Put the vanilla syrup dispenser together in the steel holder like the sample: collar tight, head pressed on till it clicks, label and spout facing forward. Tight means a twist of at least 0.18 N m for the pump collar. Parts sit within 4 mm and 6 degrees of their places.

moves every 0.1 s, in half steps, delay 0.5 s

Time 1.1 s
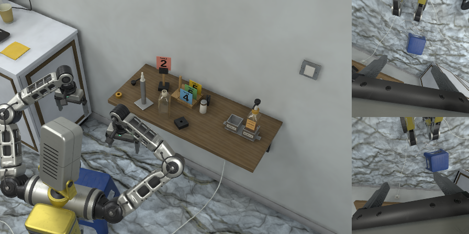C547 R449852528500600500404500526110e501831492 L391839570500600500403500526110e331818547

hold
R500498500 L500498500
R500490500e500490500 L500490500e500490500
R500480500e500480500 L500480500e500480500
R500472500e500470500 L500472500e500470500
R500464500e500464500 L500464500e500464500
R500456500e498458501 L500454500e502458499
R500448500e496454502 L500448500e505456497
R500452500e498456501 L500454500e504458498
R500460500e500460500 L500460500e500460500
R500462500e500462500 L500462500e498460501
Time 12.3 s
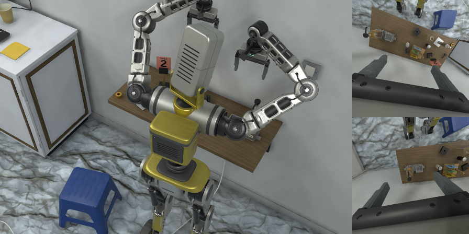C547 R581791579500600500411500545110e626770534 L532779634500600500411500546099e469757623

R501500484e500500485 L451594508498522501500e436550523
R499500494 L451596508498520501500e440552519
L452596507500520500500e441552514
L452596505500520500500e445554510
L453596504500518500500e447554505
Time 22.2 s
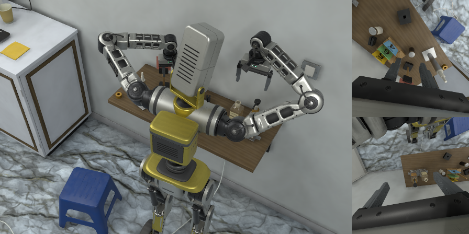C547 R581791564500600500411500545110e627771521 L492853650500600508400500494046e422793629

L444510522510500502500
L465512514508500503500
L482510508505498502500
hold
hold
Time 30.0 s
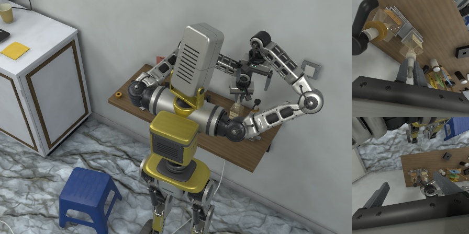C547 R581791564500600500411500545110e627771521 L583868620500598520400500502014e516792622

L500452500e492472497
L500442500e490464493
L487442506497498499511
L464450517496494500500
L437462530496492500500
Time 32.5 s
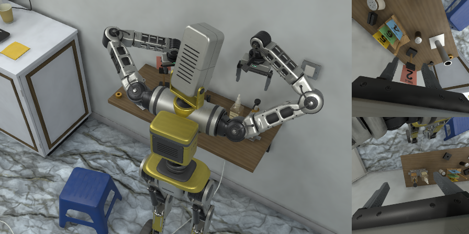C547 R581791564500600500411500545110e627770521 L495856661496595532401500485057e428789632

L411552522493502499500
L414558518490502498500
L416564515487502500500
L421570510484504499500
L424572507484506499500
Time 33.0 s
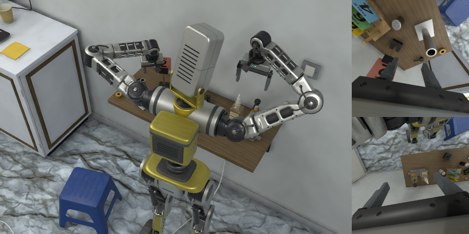C547 R581791564500600500411500545110e627771521 L471865669496595530401500485057e411802622

L426574506484506499500
L427574505483506497500
L433570503484504499500
L444558502487504500500
L459544502488504499500
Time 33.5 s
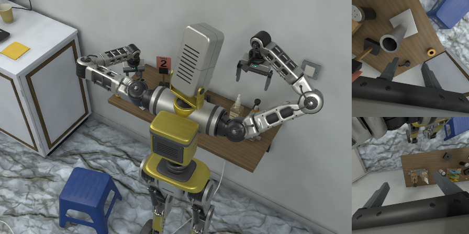C547 R581791564500600500411500545110e627771521 L448883673498598518401500488057e403811612

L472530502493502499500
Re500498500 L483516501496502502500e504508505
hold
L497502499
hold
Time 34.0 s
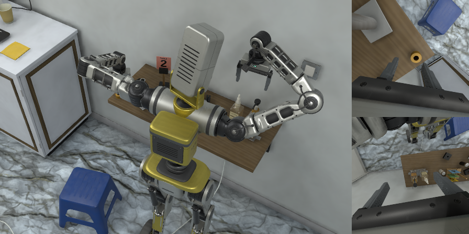C547 R581791564500600500411500545110e627771521 L429902675500600502400500493057e405812615

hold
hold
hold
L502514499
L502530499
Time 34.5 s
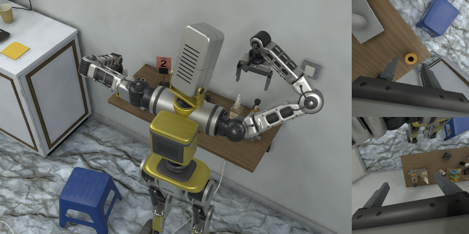C547 R581791564500600500411500545110e627770521 L427905675500600500400500494057e405813616

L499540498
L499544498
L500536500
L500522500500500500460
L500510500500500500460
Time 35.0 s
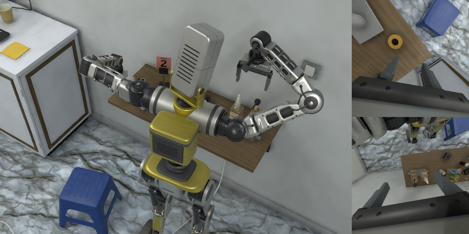C547 R581791564500600500411500545110e627770521 L427908675499600500400499494057e407814617

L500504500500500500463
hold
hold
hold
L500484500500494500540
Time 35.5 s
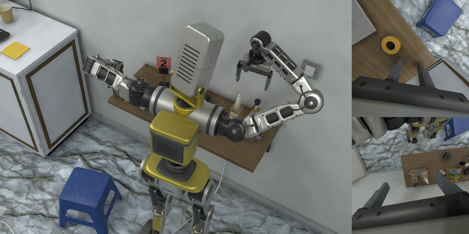C547 R581791564500600500411500545110e627770521 L427916674499600500400499494017e410816621

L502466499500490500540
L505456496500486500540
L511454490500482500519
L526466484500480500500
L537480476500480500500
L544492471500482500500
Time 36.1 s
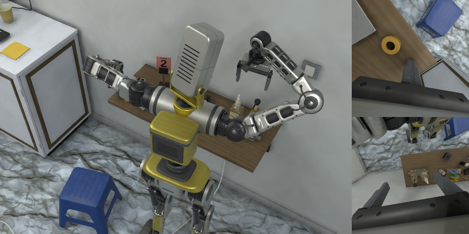C547 R581791564500600500411500545110e627770521 L427915675500600500400500492009e409815620

L542498472499484498500
L530500479499488498500
L520502486500492500500
L510502493
hold
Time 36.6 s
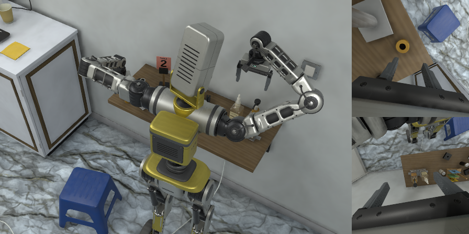C547 R581791564500600500411500545110e627770521 L433904670499600500403500474058e404813614

hold
L500514500
L500530500
L500542500
L500544500
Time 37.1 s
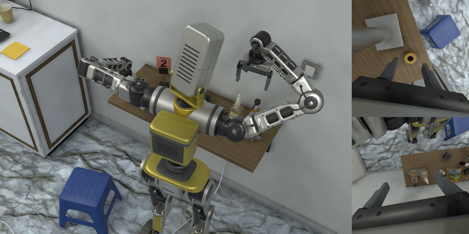C547 R581791564500600500411500545110e627770521 L439904666500600500406500466058e404813614

L500534500
L500522500500500500460
L498512501500500500460
L500504500500500500460
L500500500500500500490
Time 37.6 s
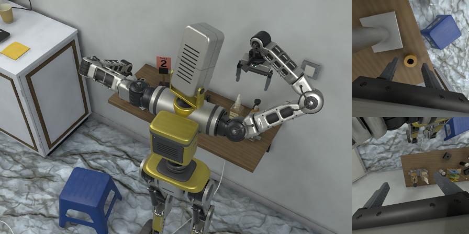C547 R581791564500600500411500545110e627770521 L440912666500600500406500466058e407815618

L500500500500500500490
L500500500500500500490
hold
hold
hold
hold
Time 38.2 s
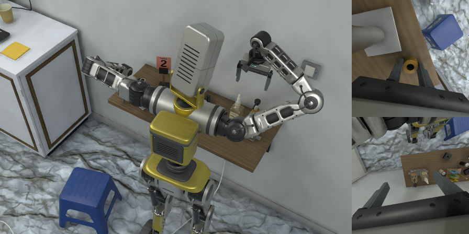C547 R581791564500600500411500545110e627770521 L439916666500600500406500466035e408816619

L500480500
L500456500
L502428499500498500500
L504408498500496500500
L504398498500494500500
L504394498498494501500
L507392497498494501500
L517394494500494500500
L538406487500492500500
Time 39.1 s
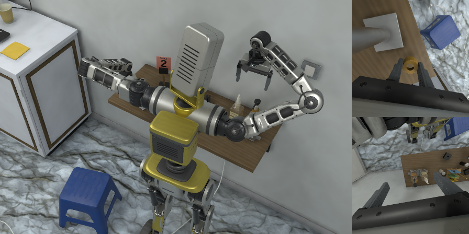C547 R581791564500600500411500545110e627770521 L440901666500600500406500465035e403813613

L561420480498492501500
L583444475498492501500
L595466471499492498500
L600480469499492498500e535482546
L604486467500494500500e546476556
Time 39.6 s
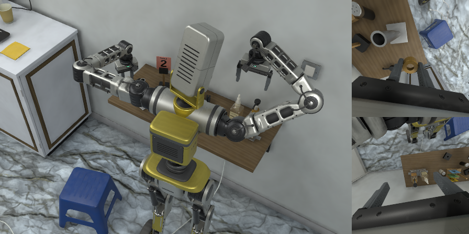C547 R581791564500600500411500545110e627770521 L444872664500600501409500459035e400812607

L604486467500494500500e551474558
L601486466499492498500
L602486468499492498500
L604488467499492498500
L604486467499494498500
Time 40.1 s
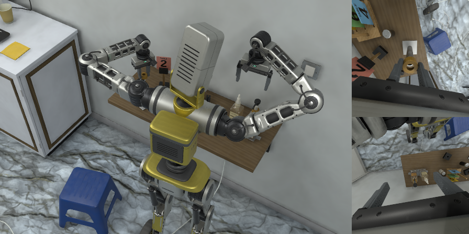C547 R581791564500600500411500545110e627770521 L467863657500600500412500453035e405809616

L602486468500494500500e588474547
L602486468500492500500e596472541
L602486468499492498500e597474532
L602486468499494498500
L602486468502494499500
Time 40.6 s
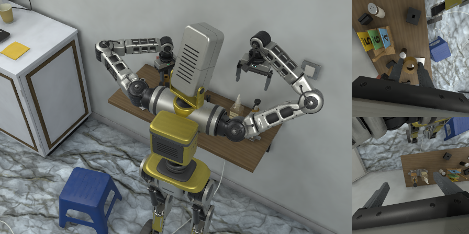C547 R581791564500600500411500545110e627770521 L498859646500600500416500447035e427801635

L601488466502492499500
L601488466499492498500
L602486468499494498500
L602486468499494498500e603486485
L604488467502494499500
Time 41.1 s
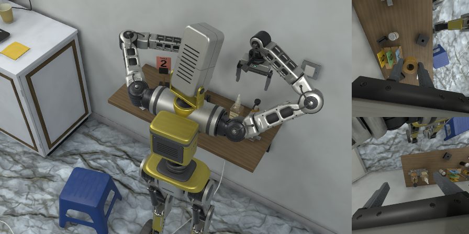C547 R581791564500600500411500545110e627770521 L524855638499600500419499441035e450796642

L602488468502494499500
L601494466
L598502468
L585512474501502497500
L569518479501506497500
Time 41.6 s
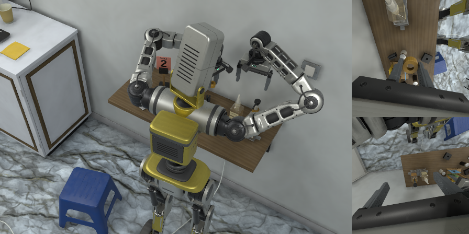C547 R581791564500600500411500545110e627770521 L555851628499600500424499435035e485792640

L547518487499506498500
L528512494500506500500
L513506499
hold
hold
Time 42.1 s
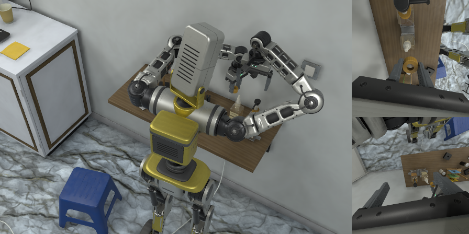C547 R581791564500600500411500545110e627770521 L580853619500600500424500436035e509796630

L499514503e500500500
L499528503
L499542503501500497500
L498552501
L500548500500504500500
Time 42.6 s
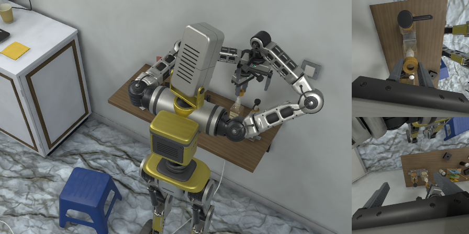C547 R581791564500600500411500545110e627770521 L584854618500600500422500438035e512797627

L500536500500508500500
L502524499500518500500
L500522500500526500500
L500514500500528500500
L500512500500524500500
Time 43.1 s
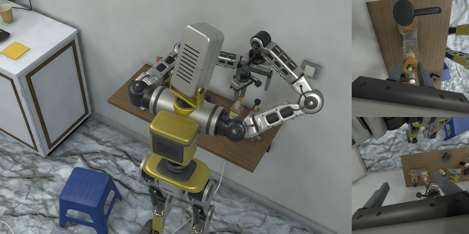C547 R581791564500600500411500545110e627770521 L583866619500600500421500438035e512802628

L500508500500518500500
L500506500500520500500e502500499
L500506500500550500500
L500506500500586500500
L501506502500604500500e500504500
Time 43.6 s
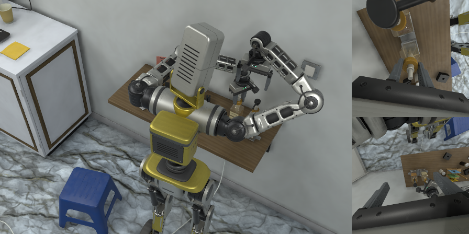C547 R581791564500600500411500545110e627770521 L584871619500600500410500457035e513806628

L501506502500608500500
L500506500500608500500
L500506500500608500500
L500506500500608500500e500504500
L503506501500608500500
